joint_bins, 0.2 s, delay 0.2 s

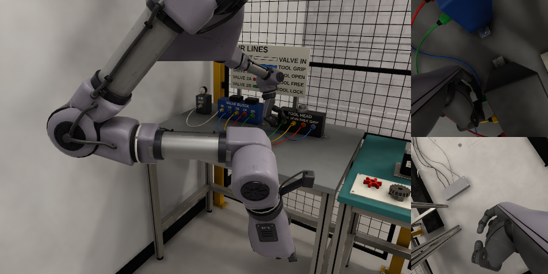R joints -50 -2 138 15 -73 93, 181 -192 122, 28 79 -55, 10 -60 -80, 5, tips 15 32 109, 22 61 109, 5 43 74, -11 40 66, -27 37 60. L joints -11 55 62 84 -60 127, 318 647 47, 73 -35 -58, 60 -8 80, 0, tips 14 -40 107, 21 -54 110, 5 -44 63, -12 -43 56, -28 -40 51. Torso joints 608. Base. Camera 56 -710 559, -7 92 -39, 100 7 -2

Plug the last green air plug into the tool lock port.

128 128 128 128 128 128 12 128 128 128 128 128 128 128 128 128 128 128 128 128 128 128 132 125 124 125 127 126 0 128 128 128 128 128 128 128 128 128 128 128 128 128 128 128 128 128 128 128
